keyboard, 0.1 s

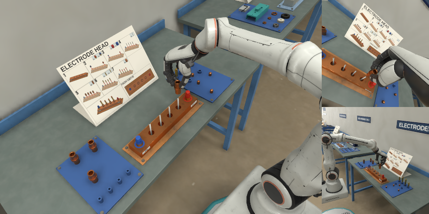R 24 644 723, -1 100 0, -75 -1 66, 15, tips 22 48 176, 34 85 178, 9 85 178, -14 60 80, -31 59 72. Base. Camera 826, -5 73 68, 100 7 0

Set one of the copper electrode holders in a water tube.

> f7 s1 x15
